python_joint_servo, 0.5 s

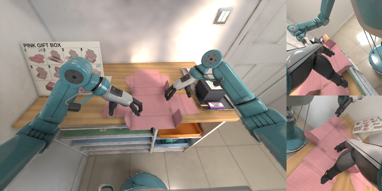R joints 59 37 -33 94 82 -99 -49, 500 -208 64, 0 -11 -99, 1 99 -11, 96, tips 15 -12 123, 22 106 124, 4 106 125. L joints 55 24 -35 123 78 -99 -16, 384 62 108, 0 0 -100, 0 100 0, 96, tips 16 12 123, 21 -101 126, 4 -106 126. Torso joints 260. Base. Camera 166 -3 453, 67 -3 -74, -4 -100 0
right.servo_j([1.037, 0.638, -0.578, 1.639, 1.437, -1.723, -0.850])
right.gripper.move(0.096)
right.move_thumb(0.015, -0.012, 0.123)
right.move_index(0.022, 0.106, 0.124)
right.move_middle(0.004, 0.106, 0.125)
left.servo_j([0.962, 0.425, -0.613, 2.145, 1.359, -1.728, -0.280])
left.gripper.move(0.096)
left.move_thumb(0.016, 0.012, 0.123)
left.move_index(0.021, -0.101, 0.126)
left.move_middle(0.004, -0.106, 0.126)
torso.move(0.260)
base.move(0.000, 0.000, 0.000)

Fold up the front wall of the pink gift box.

right.servo_j([1.014, 0.641, -0.582, 1.634, 1.425, -1.703, -0.870])
right.gripper.move(0.069)
right.move_thumb(0.015, 0.006, 0.124)
right.move_index(0.021, 0.088, 0.125)
right.move_middle(0.004, 0.088, 0.125)
left.servo_j([0.923, 0.432, -0.633, 2.146, 1.323, -1.699, -0.306])
left.gripper.move(0.069)
left.move_thumb(0.015, -0.008, 0.124)
left.move_index(0.021, -0.092, 0.126)
left.move_middle(0.004, -0.090, 0.126)
